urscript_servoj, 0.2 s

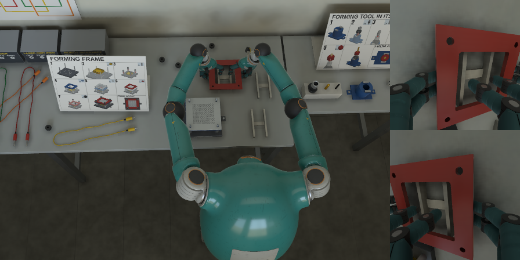R joints 97 19 -48 32 -98 83 -62, 655 0 37, 0 37 -93, 1 -93 -37, 42, tips 0 -29 146, 12 29 147, -12 29 147. L joints 91 35 -51 46 -90 84 -63, 653 108 37, 0 -38 -93, 2 -93 38, 41, tips 0 29 145, 12 -29 147, -12 -29 147. Torso joints 440. Base. Camera -236 294 1784, 33 -5 -94, -2 -100 4
servoj([1.6958, 0.3331, -0.8360, 0.5549, -1.7066, 1.4491, -1.0898]) # right
rq_move(171) # right
set_thumb([0.000, -0.029, 0.146]) # right
set_index([0.012, 0.029, 0.147]) # right
set_middle([-0.012, 0.029, 0.147]) # right
servoj([1.5869, 0.6152, -0.8933, 0.8085, -1.5772, 1.4721, -1.0945]) # left
rq_move(172) # left
set_thumb([0.000, 0.029, 0.145]) # left
set_index([0.012, -0.029, 0.147]) # left
set_middle([-0.012, -0.029, 0.147]) # left
set_torso([0.440])
set_base([0.000, 0.000, 0.0000])

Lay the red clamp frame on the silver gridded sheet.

servoj([1.7050, 0.3409, -0.8349, 0.5684, -1.7025, 1.4621, -1.0775]) # right
rq_move(175) # right
set_index([0.012, 0.027, 0.146]) # right
set_middle([-0.012, 0.028, 0.146]) # right
servoj([1.5988, 0.6206, -0.8913, 0.8120, -1.5723, 1.4857, -1.0884]) # left
rq_move(175) # left
set_index([0.012, -0.028, 0.147]) # left
set_middle([-0.012, -0.027, 0.147]) # left
